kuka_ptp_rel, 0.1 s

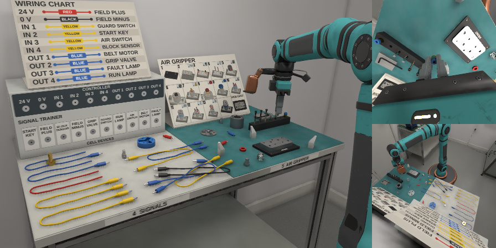R joints 6 4 98 0 77 -80, 699 -70 111, 1 -1 -100, -96 27 -1, 13. Base. Camera -397 497 485, 92 -17 -35, -17 -98 2

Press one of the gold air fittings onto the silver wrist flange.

PTP_REL {A1 -1.31, A2 -2.12, A3 2.37, A4 -0.03, A5 -0.05, A6 4.53}
GRIP(6.5)
